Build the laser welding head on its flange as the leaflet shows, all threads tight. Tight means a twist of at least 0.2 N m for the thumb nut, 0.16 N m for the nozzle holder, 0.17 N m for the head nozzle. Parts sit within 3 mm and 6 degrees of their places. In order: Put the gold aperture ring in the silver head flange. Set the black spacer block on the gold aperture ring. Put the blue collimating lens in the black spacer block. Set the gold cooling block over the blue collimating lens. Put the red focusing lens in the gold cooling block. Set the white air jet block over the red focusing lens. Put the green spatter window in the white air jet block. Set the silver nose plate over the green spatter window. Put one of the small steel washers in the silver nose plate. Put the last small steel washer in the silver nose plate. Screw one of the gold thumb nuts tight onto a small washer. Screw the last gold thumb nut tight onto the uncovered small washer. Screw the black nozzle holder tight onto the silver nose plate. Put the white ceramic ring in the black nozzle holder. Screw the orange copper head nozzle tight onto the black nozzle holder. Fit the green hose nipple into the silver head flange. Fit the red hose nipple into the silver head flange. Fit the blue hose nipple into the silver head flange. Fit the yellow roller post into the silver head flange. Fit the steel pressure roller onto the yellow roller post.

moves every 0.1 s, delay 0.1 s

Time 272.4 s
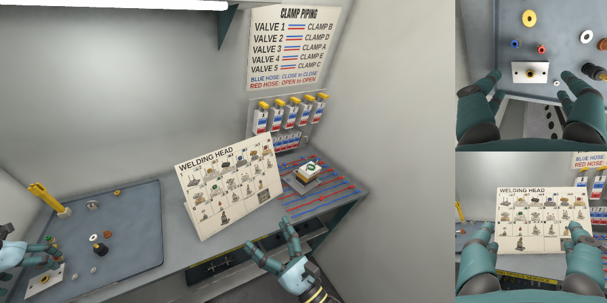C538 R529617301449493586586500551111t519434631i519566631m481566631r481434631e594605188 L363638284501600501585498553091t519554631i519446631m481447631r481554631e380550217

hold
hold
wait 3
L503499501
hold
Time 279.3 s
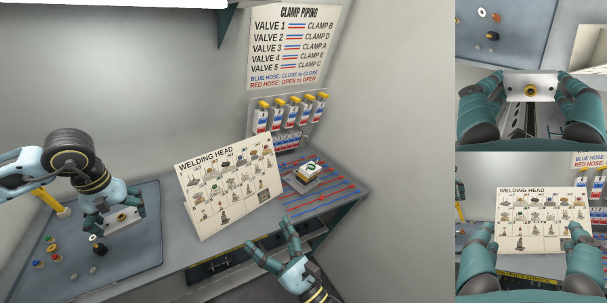C538 R529617301449493586586500551111t519434631i519566631m481566631r481434631e594605188 L438597306500600502585499553077t519545631i519452631m481453631r481546632e378555261

L555479515e529503565
Re500500500 L555481515
L555485516e538498558
L555493517
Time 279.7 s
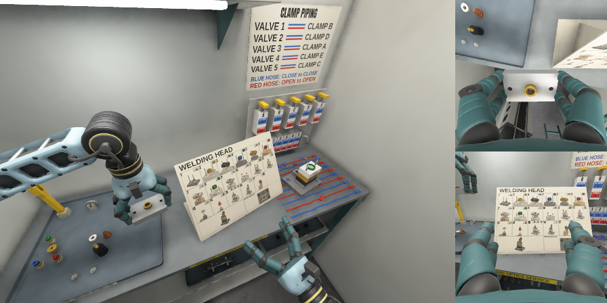C538 R529617301449493586586500551111t519434631i519566631m481566631r481434631e594605188 L455592311500600501585499553077t519545631i519452631m481453631r481546632e388557281

L555500518
L555507519
L555511520
L555513520
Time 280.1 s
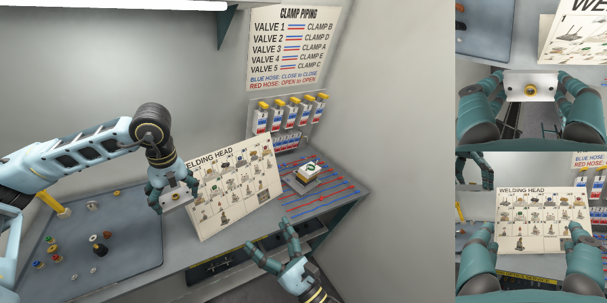C538 R529618301449493586586500551111t519434631i519566631m481566631r481434631e594605188 L472594318500600501585499553077t519545631i519452631m481453631r481546632e402558296

L555515520
L554515520
L553515521
L552514520
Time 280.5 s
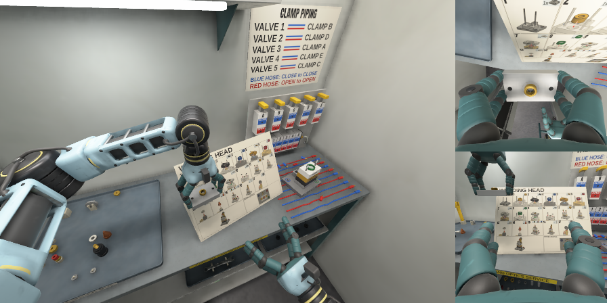C538 R529618301449493586586500551111t519434631i519566631m481566631r481434631e593605187 L489598324500600501585500553077t519545631i519452631m481453631r481546632e417560305

L549514519
L544513517
L537511515
L529508512
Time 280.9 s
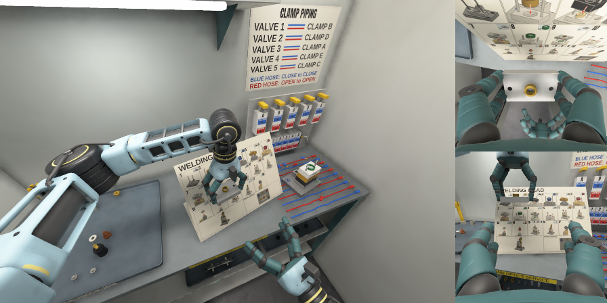C538 R529618301449493586586500551111t519434631i519566631m481566631r481434631e593605187 L502602329500600501585500553077t519545631i519452631m481453631r481546632e431561309

L520506509
L512503505
hold
L501500500
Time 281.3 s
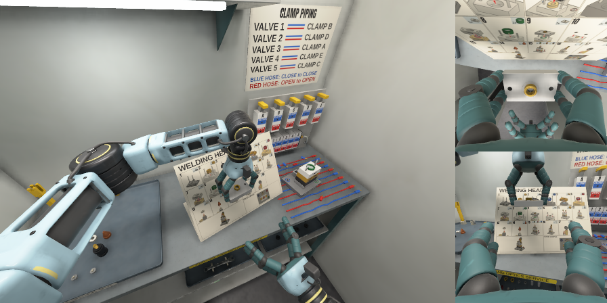C538 R529618301449493586586500551111t519434631i519566631m481566631r481434631e593605187 L509604332500600501585499553077t519545631i519452631m481453631r481546632e437561309

hold
hold
hold
hold
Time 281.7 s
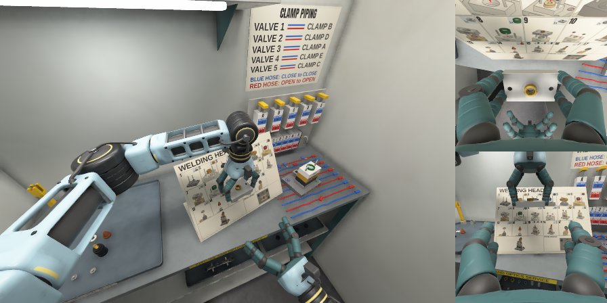C538 R529618301449493586586500551111t519434631i519566631m481566631r481434631e593605187 L509604333501600502585499553077t519545631i519452631m481453631r481546632e437561309

L498499499
hold
L498499498
hold
hold
L499499499
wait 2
B503496500
